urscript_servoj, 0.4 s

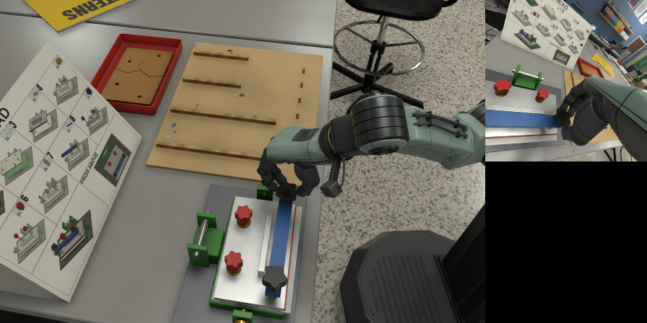R joints -24 11 113 -33 -103 49, 567 101 1035, -1 0 -100, 77 -64 -1, 27, tips 7 32 147, 30 81 149, 7 75 147, -13 52 67. Torso joints 784. Base. Camera 668 587 1705, -2 -64 -77, -100 4 0
servoj([-0.4102, 0.1866, 1.9785, -0.5830, -1.8040, 0.8599])
rq_move(195)
set_thumb([0.007, 0.032, 0.147])
set_index([0.030, 0.081, 0.149])
set_middle([0.007, 0.075, 0.147])
set_ring([-0.013, 0.052, 0.067])
set_torso([0.784])
set_base([0.000, 0.000, 0.0000])

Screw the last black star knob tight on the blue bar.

servoj([-0.4147, 0.2001, 1.9876, -0.5852, -1.8206, 0.8545])
rq_move(132)
set_thumb([0.023, 0.018, 0.148])
set_index([0.031, 0.094, 0.149])
set_middle([0.008, 0.095, 0.149])
set_ring([-0.013, 0.050, 0.073])
set_base([0.000, 0.000, 0.0010])
